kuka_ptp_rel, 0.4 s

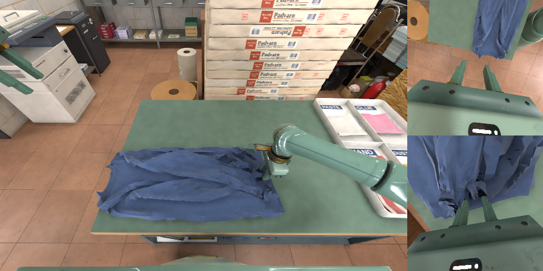R joints 48 46 -68 101 88 -96 -10, 415 -233 871, 1 5 -100, 100 -1 1, 30. L joints 86 68 -54 90 146 -130 -20, 466 405 1230, 17 -28 -95, -98 0 -17, 40. Torso joints 412. Base. Head 0 50. Camera 119 0 1445, 64 0 -77, 0 -100 0

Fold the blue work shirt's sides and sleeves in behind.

R: PTP_REL {A1 -0.18, A2 8.35, A3 3.11, A4 7.11, A5 6.21, A6 1.78, A7 -2.66}
R: GRIP(45.3)
L: PTP_REL {A1 -0.02, A2 -0.02, A3 0.01, A4 -0.08, A5 -0.02, A6 0.00, A7 -0.06}
